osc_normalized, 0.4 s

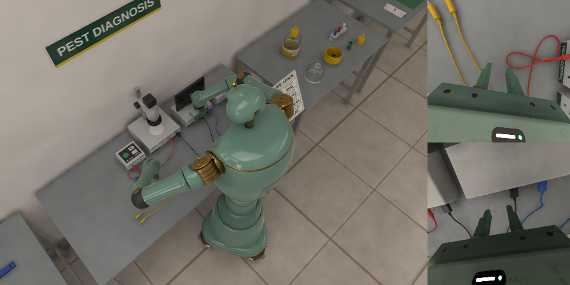R 514 -122 96, 11 0 -99, 0 -100 0, 34. L 366 378 73, 9 19 -98, 91 -42 1, 32. Base. Camera -466 666 1854, 38 -36 -85, -68 -73 0

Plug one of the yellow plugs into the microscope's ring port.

[0.000, 0.000, 0.000, 0.000, 0.000, 0.000, 0.38, -0.280, 0.515, -0.037, 0.000, 0.008, 0.507, 0.47, 0.000, 0.000, 0.000]
